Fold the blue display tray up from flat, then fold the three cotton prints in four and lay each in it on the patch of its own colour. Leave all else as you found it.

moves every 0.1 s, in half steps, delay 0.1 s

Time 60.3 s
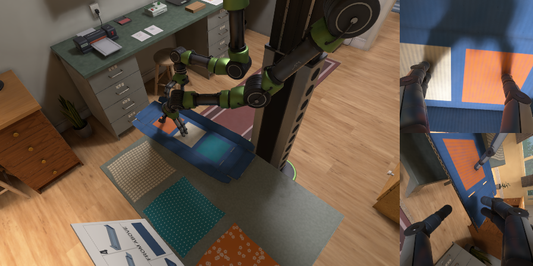C550 R449725504454564438437428472053t500465645i512534647m488534647e538671492 L453733456500600499422500563126t500576646i512426646m488426647e548656427

L513534502
L513536502
L514536501m500503501
Li500504502
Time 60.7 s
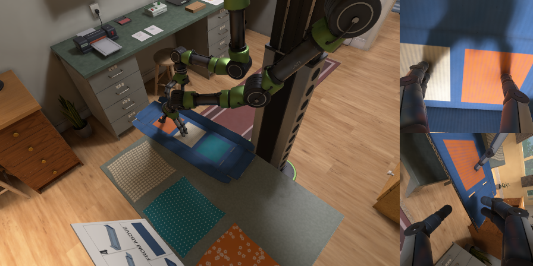C550 R449725504454564438437428472053t500465645i512534647m488534647e538670492 L453734456499600500422500563126t500575646i512424646m488424646e548655427

L516538500i500505502
Lt500498500m500505502
Li500506502
Lt500499500i500507503m500506502
Lm500506503
Lm500507503
Li500508503
R496500495 Lm500507503
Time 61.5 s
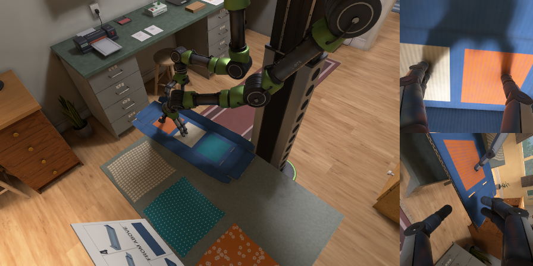C550 R450725504454564438437428472053t500465645i512534647m488534647e538671492 L453734456500600499422500563126t500575645i512424646m488424646e547655427

R491498487501502502500 Li500508503m500508503
R488494476503502503500 Li500509503
R485494470503502503500 Lm500508503
R484490472503502503500 Lm500509503
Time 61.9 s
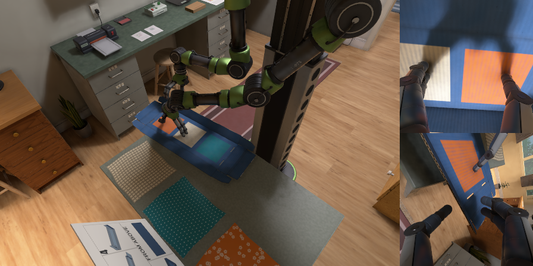C550 R448725501453564439437427472053t500465645i512534647m488534647e540670492 L453734456500600499422500563126t500575645i512425646m488424646e547655427

R485488476 Li500509504m500509504
R484484482
R484484485502500499500 Li500510504m500509504
R483484483t500501501 Lt500498502
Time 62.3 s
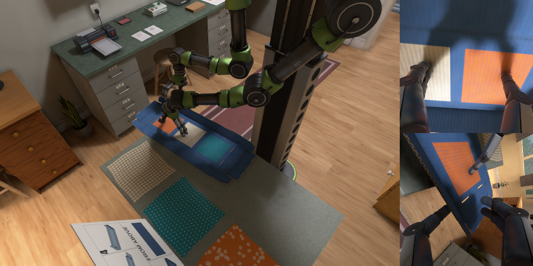C550 R446722498452564440438427472055t500462645i512534647m488534647e540670493 L453734456500600499422501563126t500575645i512425646m488425646e547655427

R482486479503500497500t500503501 Lm500510504
R481488477
R479490476t500506500 Lt500498501i500510504
R479494476503500497500t500507499 Lm500510503
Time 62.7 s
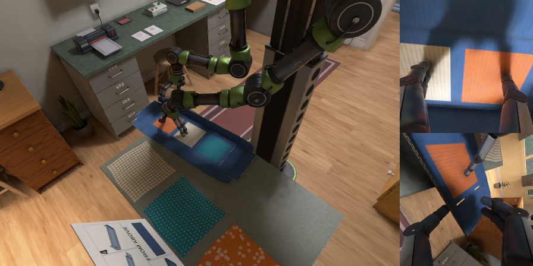C550 R444720496453566441437429470057t500460646i512534647m488534647e539671494 L453734456500600499422500563126t500575646i512425647m488425647e547655427

R478498474505500496500t500508499 Li500510503
R478500474506500495500t500509499
R477502473508500494500t500510499 L513538502500502497500i500511503m500510503
R478504474508500494500t500511499 Lm500511503
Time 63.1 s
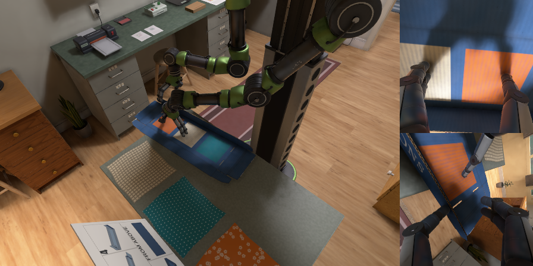C550 R441720493455570444435432467057t500460646i512534647m488534647e538671496 L453734456500600499422500563126t500576646i512425646m488425646e547655427

R478506474508502494500t500512499 Lm500511504
R479508476505502493500t500513499 Lt500497500i500511504
R479510476505502493500t500514499
R482510479t500515499
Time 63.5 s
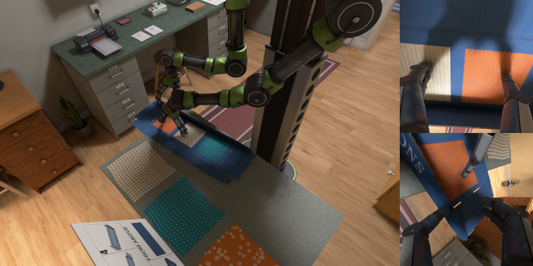C550 R440721490459575448431437464058t500460646i512534647m488534647e535671497 L453734456500600499422500563126t500575645i512425646m488425646e547655427

R484508482502500499500t500516498
R487506485t500517498 Li500512504m500513504
Rt500517498 Li500513505m500513505
R488504489t500517498
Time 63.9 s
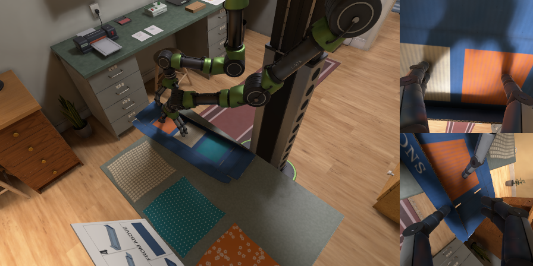C550 R439721489461577450430439462055t500463645i512534647m488534647e533671498 L453734456500600499422501563126t500575645i512425646m488425646e547655428

R488504492497502503500t500516498 Lt500497502m500513505
hold
R489504493 Li500513504m500513504
Rt500508499 Lm500513504
